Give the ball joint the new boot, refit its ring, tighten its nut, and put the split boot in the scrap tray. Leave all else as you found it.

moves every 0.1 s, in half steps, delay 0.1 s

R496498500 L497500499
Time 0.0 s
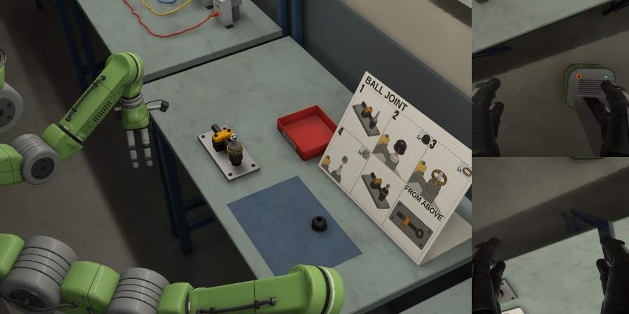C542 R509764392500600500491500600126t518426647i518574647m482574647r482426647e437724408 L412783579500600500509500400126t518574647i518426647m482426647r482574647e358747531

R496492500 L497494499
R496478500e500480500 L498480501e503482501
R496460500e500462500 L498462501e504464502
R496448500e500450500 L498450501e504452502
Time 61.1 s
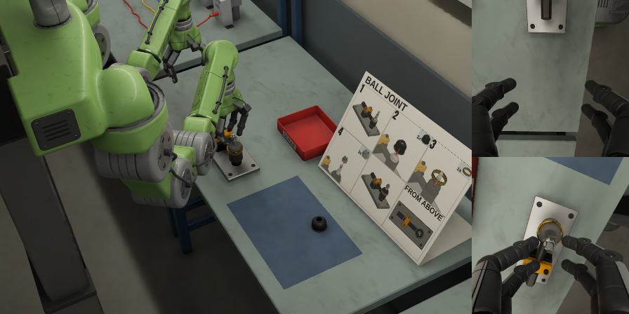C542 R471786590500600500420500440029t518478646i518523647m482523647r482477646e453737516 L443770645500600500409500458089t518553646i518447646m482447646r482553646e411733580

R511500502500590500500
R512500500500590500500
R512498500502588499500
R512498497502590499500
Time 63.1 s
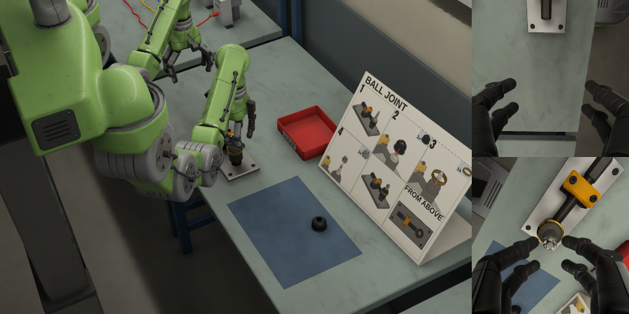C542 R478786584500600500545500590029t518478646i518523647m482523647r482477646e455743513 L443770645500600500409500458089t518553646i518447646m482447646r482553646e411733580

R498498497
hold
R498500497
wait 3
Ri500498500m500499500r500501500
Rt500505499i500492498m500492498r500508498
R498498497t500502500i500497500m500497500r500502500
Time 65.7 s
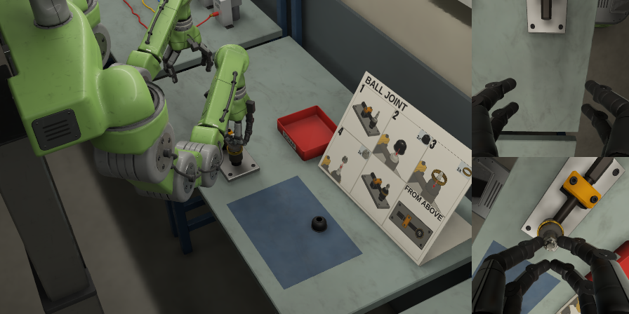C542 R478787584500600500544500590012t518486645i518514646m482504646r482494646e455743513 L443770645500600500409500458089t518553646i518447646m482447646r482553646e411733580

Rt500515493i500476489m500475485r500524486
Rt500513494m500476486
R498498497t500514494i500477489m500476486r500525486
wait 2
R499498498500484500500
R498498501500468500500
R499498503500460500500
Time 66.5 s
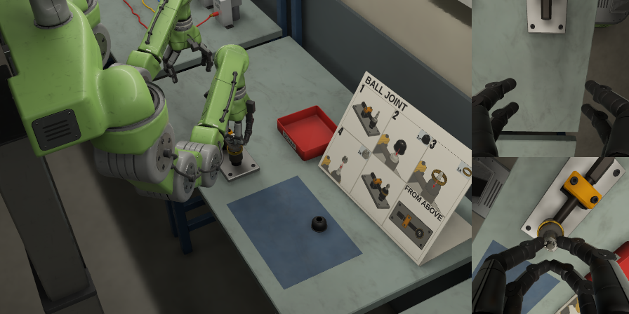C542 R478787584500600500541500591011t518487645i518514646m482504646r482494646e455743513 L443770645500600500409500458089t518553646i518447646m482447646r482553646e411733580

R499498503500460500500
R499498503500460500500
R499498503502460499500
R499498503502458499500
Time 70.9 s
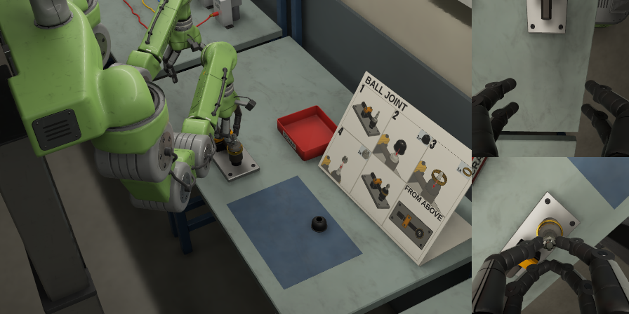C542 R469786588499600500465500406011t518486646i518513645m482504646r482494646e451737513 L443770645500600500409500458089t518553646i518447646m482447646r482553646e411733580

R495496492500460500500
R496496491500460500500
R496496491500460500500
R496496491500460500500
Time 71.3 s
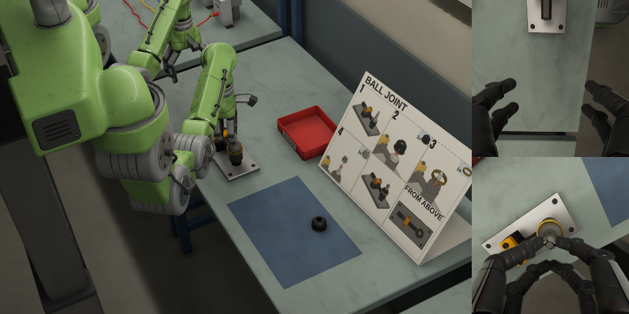C542 R469786587499600500493500400011t519486646i518513646m482504646r482494646e451736512 L443770645500600500409500458089t518553646i518447646m482447646r482553646e411733580

R496496491502460499500
R498496489502462499500
R499496491499462498500
R499496491499460498500
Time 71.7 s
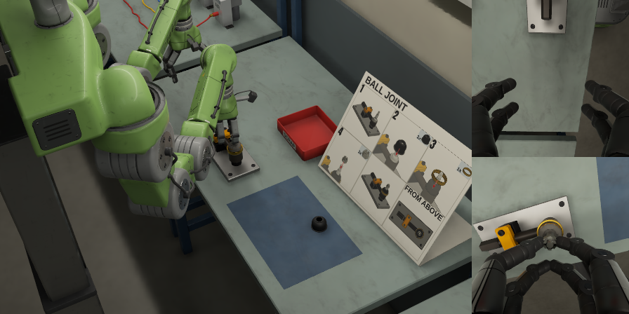C542 R469786585500600500522501402011t519486646i518514646m482504646r482494646e451736511 L443770645500600500409500458089t518553646i518447646m482447646r482553646e411733580

R499496491500460500500
R501496490500460500500
R502496492500460500500
R502496492500460500500
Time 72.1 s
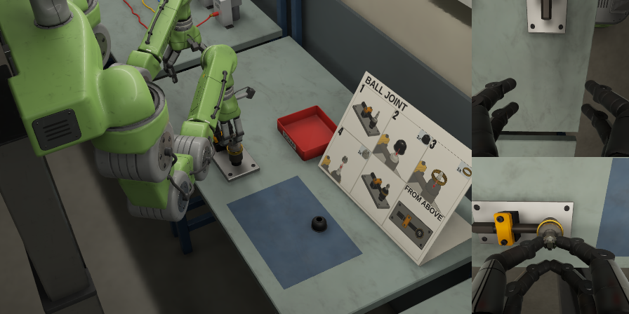C542 R470786584500600500549500413011t519486646i518514646m482504646r482494646e451735510 L443770645500600500409500458089t518553646i518447646m482447646r482553646e411733580

R502496492500462500500
R502496492500462500500
R502496492502460499500
R502496492502460499500
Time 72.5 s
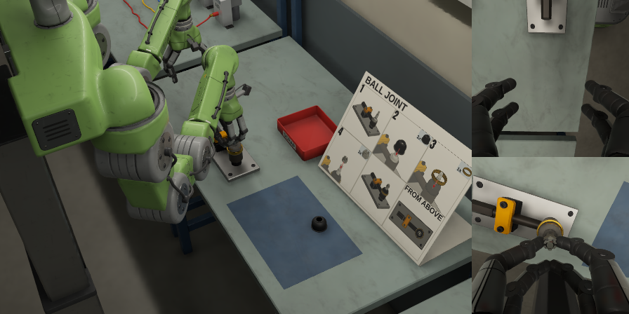C542 R470786583500600499574500433011t519486646i518514646m482504646r482494646e451735509 L443770645500600500409500458089t518553646i518447646m482447646r482553646e411733580

R505496492500460500500
R503496493500462500500
R503494493500460500500
R503494493500460500500
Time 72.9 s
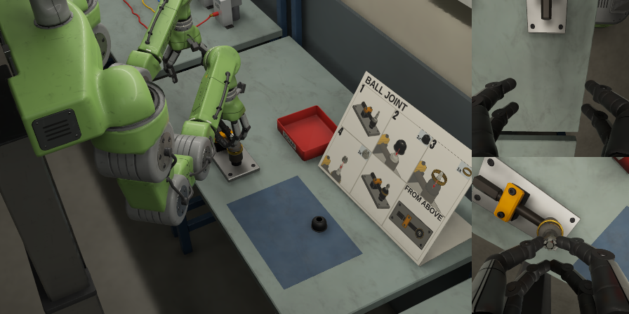C542 R471786582500600499589500454011t519487646i518514646m482504646r482494646e451734508 L443770645500600500409500458089t518553646i518447646m482447646r482553646e411733580

R504496495500460500500
R504496495502462499500i501477489
R504496495502462499500
R504496495500460500500
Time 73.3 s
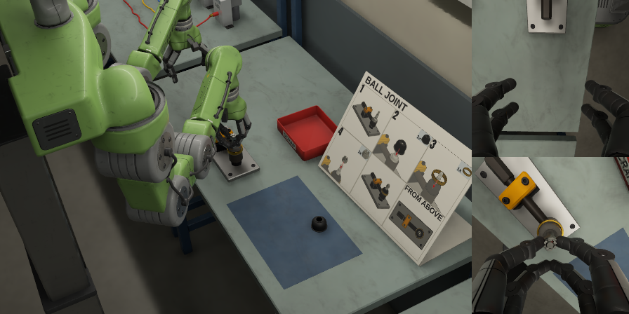C542 R473786582500600499598500481011t519487646i518514646m482504646r482494646e452732508 L443770645500600500409500458089t518553646i518447646m482447646r482553646e411733580

R503496498500462500500
R501496497500476500500
R500496496t500514493i501477489
Ri501477489
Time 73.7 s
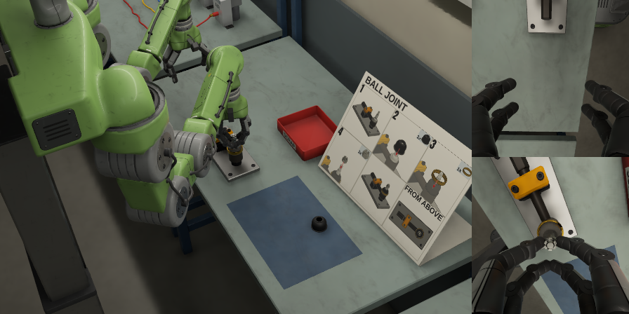C542 R474786582500600499600500506011t519487646i518514646m482504646r482494646e452731508 L443770645500600500409500458089t518553646i518447646m482447646r482553646e411733580

Ri501477489
R498498497i501477489
Ri501477489
Ri502477489
Rt499514493i502477489
Rt499512494i501480491m500479488r500521489
Rt500505498i501491497m500491496r500509496
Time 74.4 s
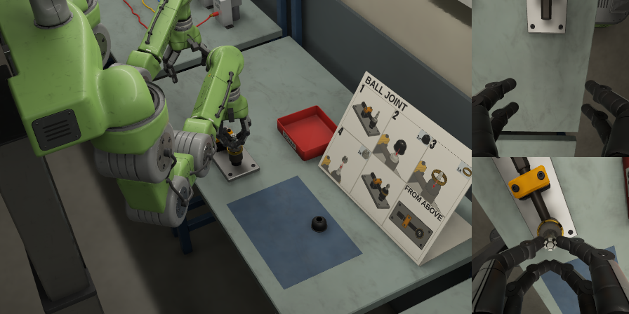C542 R474786582500600499600500506011t519487646i518514646m482504646r482494646e452731508 L443770645500600500409500458089t518553646i518447646m482447646r482553646e411733580

Rt501500500i500501500m500501500r500499500
Rt501499500m500502500r500498500
Rt500498500i500501500m500503500r500497500
Rt500498500i500501500
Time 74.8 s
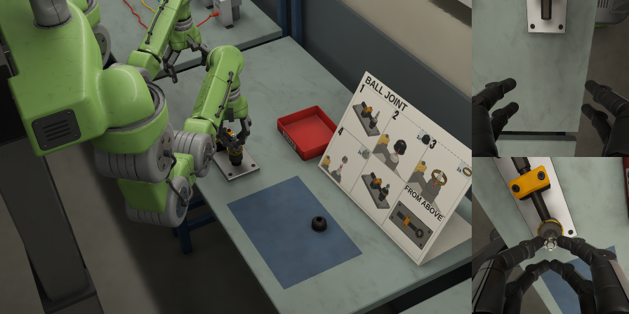C542 R474786582500600499600500506015t519485646i518516647m482506647r482492647e452731508 L443770645500600500409500458089t518553646i518447646m482447646r482553646e411733580

Rt500496500i500504500m500505500r500495500
Rt500492500i500509499m500514500r500487500
Ri500507500m500514500
Rt500497501i500503500
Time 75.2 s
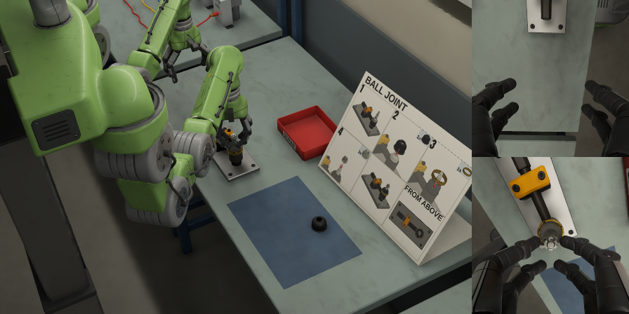C542 R474786581500600499600500506027t519479646i518522646m482515647r482484646e452731508 L443770645500600500409500458089t518553646i518447646m482447646r482553646e411733580

Ri500499500
R498496497500510500500
R495496496502522499500i500499500
R492496498502538499500
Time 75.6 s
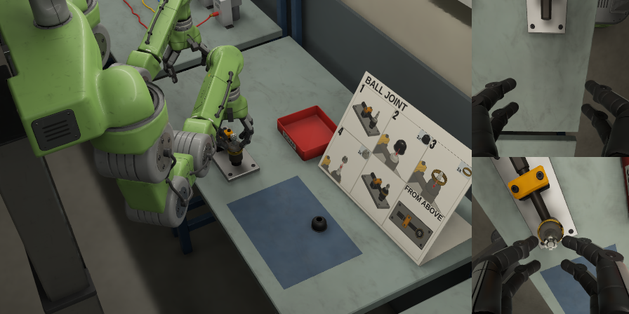C542 R473786581500600499600500499029t519478647i518523646m482522647r482478647e452732508 L443770645500600500409500458089t518553646i518447646m482447646r482553646e411733580

R492498498500552500500
R490498499500568500500
R487500501500580500500
R486500504500586500500
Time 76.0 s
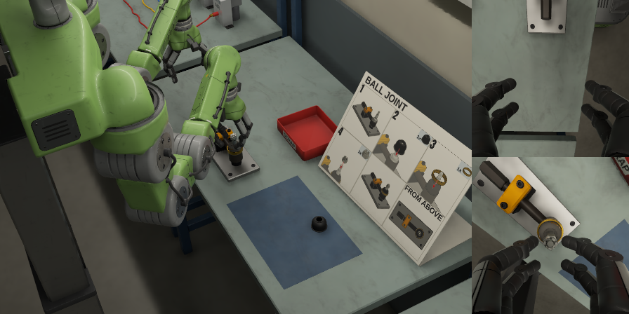C542 R471786582500600499589500454029t519478647i518523646m482522647r482478647e451734508 L443770645500600500409500458089t518553646i518447646m482447646r482553646e411733580

R487498506500590500500
R490500506502590499500
R491500508502590499500
R494500509500590500500
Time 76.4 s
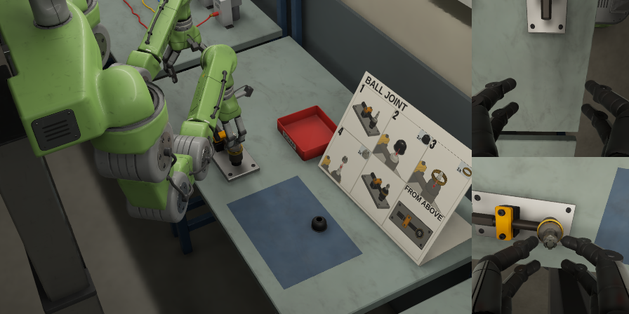C542 R469786584500600500542500409029t519478647i518523646m482522647r482478647e451736510 L443770645500600500409500458089t518553646i518447646m482447646r482553646e411733580

R495498510500590500500
R498498511500590500500
R500498512502590499500
R502498511502590499500
